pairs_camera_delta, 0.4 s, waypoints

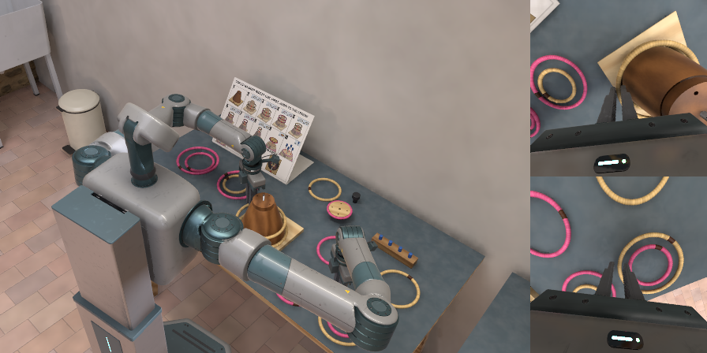R 235 371 1646, -4 75 67, 20 66 -73, 21. L -52 97 1890, -4 74 67, 42 62 -66, 11. Base. Camera 1410, 4 -74 -67

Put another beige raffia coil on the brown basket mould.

R: position x=+0 y=+0 z=+0 | L: position x=+0 y=+4 z=+3 grip=-11 | base forward=+0 left=+0 turn_left=+0.0
